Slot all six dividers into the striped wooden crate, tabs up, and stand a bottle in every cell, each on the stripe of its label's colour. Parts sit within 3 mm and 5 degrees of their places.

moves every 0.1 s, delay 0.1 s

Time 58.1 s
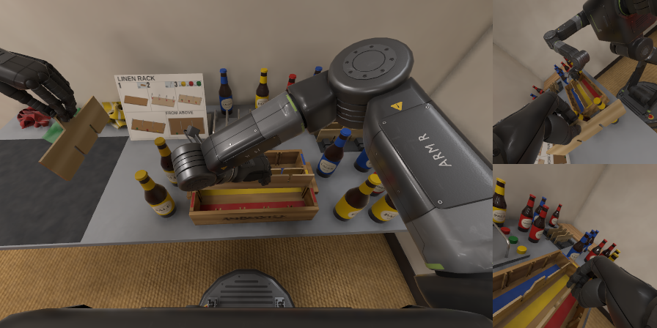C553 R506611326518596521588475540000t512548621i524553625m504553625r488551622l473553610e544539314 L403566331511599499401511503000t513459624i516444625m504444625r488449622l472447610e370553268 E500552

R500502499
R501502499
R501502499500500499500
R500503499
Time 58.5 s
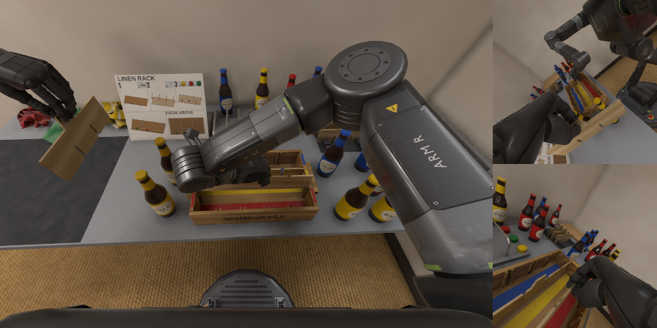C553 R506612326518596521588474540000t512548621i524553625m504553625r488551622l473553610e543540314 L403566331511599499401511503000t513459624i516444625m504444625r488449622l472447610e370553268 E500552

R500502499
R500502499
R500502499500500499500
R500503499
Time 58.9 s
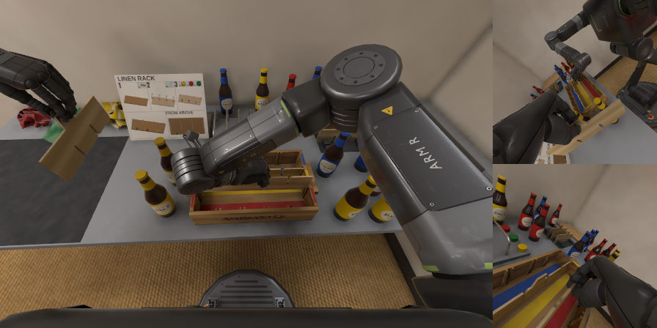C553 R505614326519596521588473540000t512548621i524553625m504553625r488551622l473553610e542541314 L403566331511599499401511503000t513459624i516444625m504444625r488449622l472447610e370553268 E500552

hold
R501501499
hold
hold
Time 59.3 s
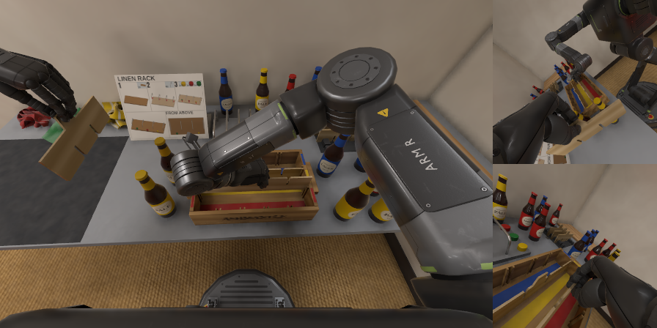C553 R505615326520596521588473540000t512548621i524553625m504553625r488551622l473553610e541541314 L403566331511599499401511503000t513459624i516444625m504444625r488449622l472447610e370553268 E500552

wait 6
R501500499
R501502499
R501505500501501500500e498508500
R502507500 Le500501500
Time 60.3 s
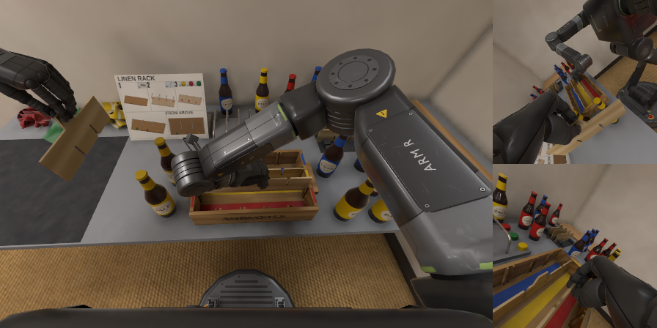C553 R505616326520596521588473540000t512548621i524553625m504553625r488551622l473553610e541542314 L403566331511599499401511503000t513459624i516444625m504444625r488449622l472447610e370553268 E500552

R502509500
R502511499
R500510500
R501512499e498513500
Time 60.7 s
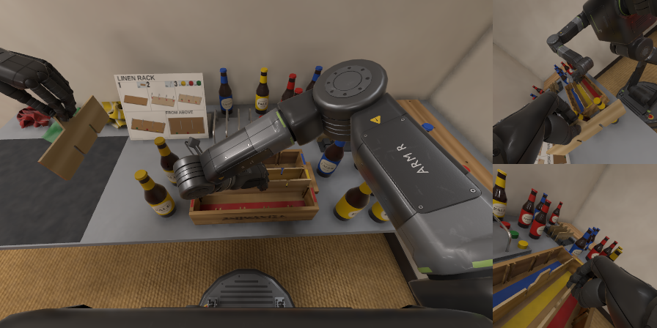C553 R505619326521595522588472539000t512548621i524553625m504553625r488551622l473553610e541546314 L403565330511599499401511503000t513459624i516444625m504444625r488449622l472447610e370553268 E500552

R501512499
R501511499 L501499499
R501510499e498512500
R501509499
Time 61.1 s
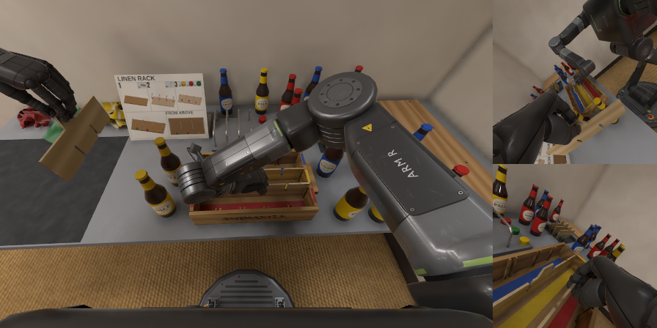C553 R505625326521595521588472539000t511548621i524553625m504554625r488551622l473553610e541550314 L403565331511599499401511503000t513459624i516444625m504444625r488449622l472447610e370553268 E500552

R501506499
R501504499
R501504499
R501504499e500507499
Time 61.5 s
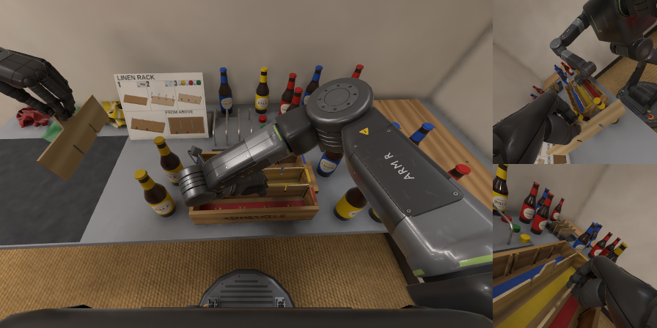C553 R505627326521595522588472539000t511548621i524553625m504554625r488551622l473553610e541552314 L402565330511599499401511503000t513459624i516444625m504444625r488449622l472447610e370553268 E500552

R501503499
hold
hold
R501502500
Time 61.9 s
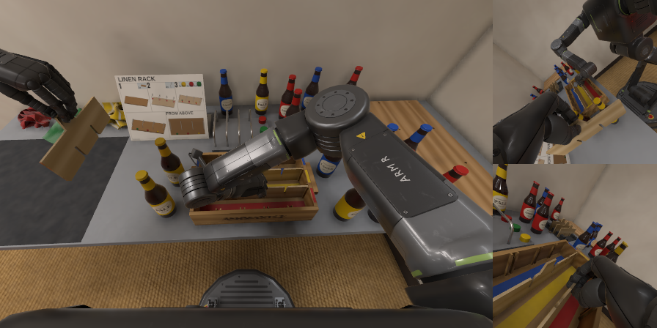C553 R505628326521595522588472538000t511549621i524553625m504554625r488551622l473553610e541555315 L403566331511599499401511503000t513459624i516444625m504444625r488449622l472447610e370553268 E500552

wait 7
R502501500
R502500500
Rt506511495i496489495m500495498r500502500l499502500
R501500500t504497500i497498498m500501499r500506500l500505500
Rt504487503i497506500m500505500r500507500l501504499
Rt505485503i498506500r500507500l500505499
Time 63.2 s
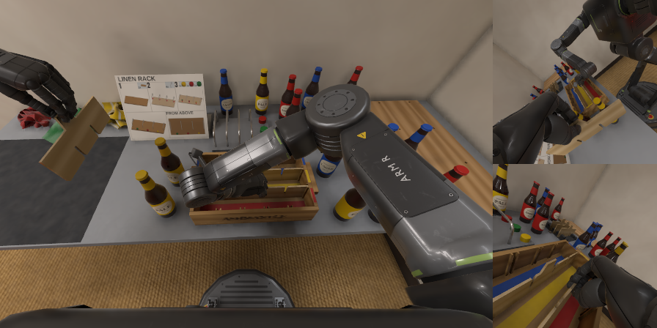C553 R505628326521595522588472539000t510548621i523553625m503555625r488553622l472555610e541555315 L403566331511599499401511503000t513459624i516444625m504444625r488449622l472447610e370553268 E500552

Rt507486504i499506500l500505500
Rt506490502i499504500m500504501r500503500l499506500
R502498499t505490501i499506499m501507501r500505500l500507500
Rt505492500i499505500m501508501l500505500
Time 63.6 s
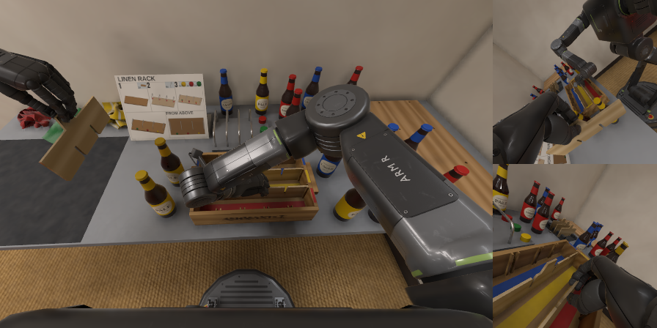C553 R505629326521595522588472539013t514532625i521561625m504558625r488560622l473561609e541555314 L403566331511599499401511503000t513459624i516444625m504444625r488449622l472447610e370553268 E500552

R501498499500500500500i499504500
R501498499t502498500m500505501
R501497499t499508499i500499500m500499500r500498500l500498500
R501494499t499517497i500494499m500494499r500496500l500496500
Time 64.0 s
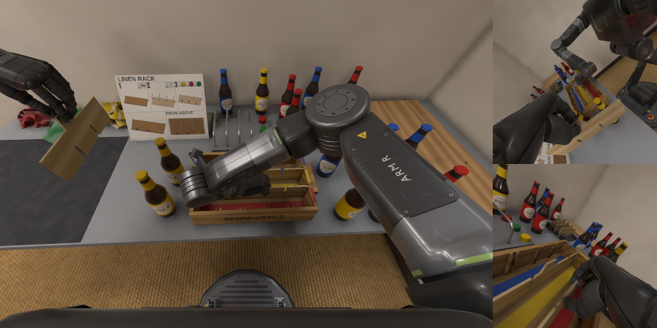C553 R505628326521595521588472539028t517524625i520567625m504566626r488564622l473566609e541555314 L402566331511599499401511503000t513459624i516444625m504444625r488449622l472447610e370553268 E500552

R501488499t500522495i500491498m500493498e498489500
R501482499t501514496i500494498r500502500l500502500
R501477499i500495498e498478500
R501472499500500500500t503503499i500496499
